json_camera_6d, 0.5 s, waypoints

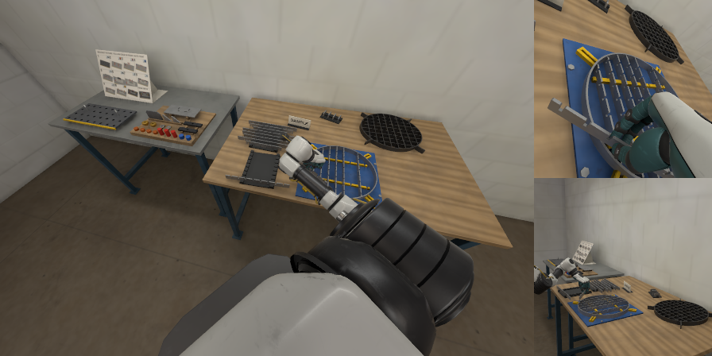R 192 -45 815, 2 60 80, 80 -48 34, 0, tips 15 40 124, 24 54 125, 6 54 125, -10 43 56, -22 42 51. Base. Head -38 52. Camera 698, 0 -61 -79
{"arm": {"position": [0.192, -0.045, 0.815], "rotation": [-0.593, -0.635, 0.495, 0.805, -0.485, 0.342], "gripper": 0.000, "thumb": [0.015, 0.040, 0.124], "index": [0.024, 0.054, 0.125], "middle": [0.006, 0.054, 0.125], "ring": [-0.010, 0.043, 0.056], "little": [-0.022, 0.042, 0.051]}, "base": [0.000, 0.000, 0.000], "head": [-0.664, 0.908]}

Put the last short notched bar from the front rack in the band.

{"arm": {"position": [0.382, -0.048, 0.816], "rotation": [-0.037, -0.788, 0.614, 0.998, -0.058, -0.015], "gripper": 0.000, "thumb": [0.016, 0.052, 0.120], "index": [0.022, 0.047, 0.123], "middle": [0.006, 0.048, 0.122], "ring": [-0.010, 0.042, 0.056], "little": [-0.021, 0.042, 0.051]}, "base": [0.000, 0.000, 0.000], "head": [-0.664, 0.908]}
